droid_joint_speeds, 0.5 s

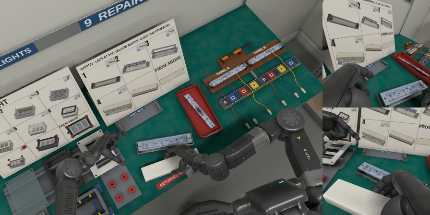R joints 90 5 -91 119 -144 73 -63, 356 192 44, -13 52 -85, 97 23 0, 46, tips 16 15 124, 21 77 126, 4 76 125, -13 76 122, -28 74 109. L joints 107 95 -102 102 144 -51 -6, 434 358 102, -12 -78 -62, -99 15 0, 71, tips 16 12 123, 15 -105 124, 6 -44 74, -10 -40 66, -21 -39 60. Torso joints 176. Base. Camera 87 279 1191, 40 -8 -91, -18 -98 0

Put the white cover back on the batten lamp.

[0.09, -0.02, 0.10, -0.27, 0.12, 0.00, -0.06, 0.68, 0.000, 0.000, 0.000, 0.000, 0.000, 0.000, 0.000, 0.000, 0.000, 0.000, 0.000, 0.000, 0.000, 0.000, 0.000, 0.00, 0.00, 0.00, 0.00, 0.00, 0.00, 0.00, 0.26, 0.000, 0.000, 0.000, 0.000, 0.000, 0.000, 0.000, 0.000, 0.000, 0.000, 0.000, 0.000, 0.000, 0.000, 0.000, 0.000, 0.000, 0.000, 0.000]
